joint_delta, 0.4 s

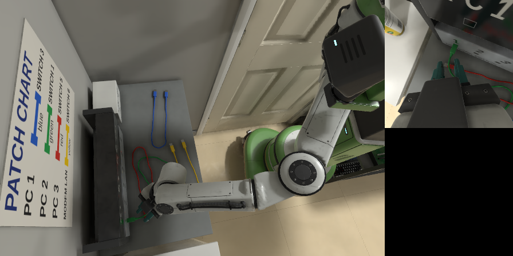R joints -72 76 109 66 -54 -47 -60, 847 412 76, 37 39 -84, 72 -69 0, 28. Torso joints 541. Base. Camera 779 457 919, -9 -41 -91, -99 -4 12

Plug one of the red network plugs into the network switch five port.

R557485477485554329215495 B500500500
